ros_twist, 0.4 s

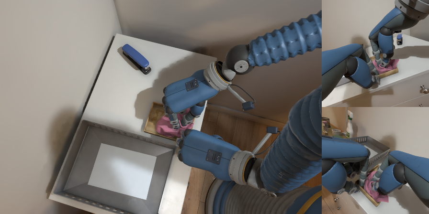R 609 263 37, -20 17 -96, 39 92 8, 0, tips 29 60 198, 35 84 201, 11 72 101, -19 69 90. L 539 258 33, 33 -1 -95, -66 -72 -22, 0, tips 27 -61 198, 30 -88 200, 11 -71 106, -19 -67 94. Camera 469 417 817, 27 -15 -95, -49 -87 0

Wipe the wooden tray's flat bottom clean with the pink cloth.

right_twist: {linear: {x: 0.018, y: 0.107, z: 0.001}, angular: {x: 0.00, y: 0.00, z: 0.00}}
right_gripper: {position: 0.000}
right_thumb: {thumb_x: 0.000, thumb_y: 0.000, thumb_z: 0.000}
right_index: {index_x: 0.000, index_y: 0.000, index_z: 0.000}
right_middle: {middle_x: 0.000, middle_y: 0.000, middle_z: 0.000}
right_ring: {ring_x: 0.000, ring_y: 0.000, ring_z: 0.000}
left_twist: {linear: {x: 0.000, y: -0.002, z: 0.000}, angular: {x: 0.00, y: 0.00, z: 0.00}}
left_gripper: {position: 0.000}
left_thumb: {thumb_x: -0.002, thumb_y: -0.001, thumb_z: 0.000}
left_index: {index_x: 0.002, index_y: 0.002, index_z: -0.003}
left_middle: {middle_x: 0.000, middle_y: 0.001, middle_z: 0.003}
left_ring: {ring_x: 0.000, ring_y: 0.001, ring_z: 0.003}
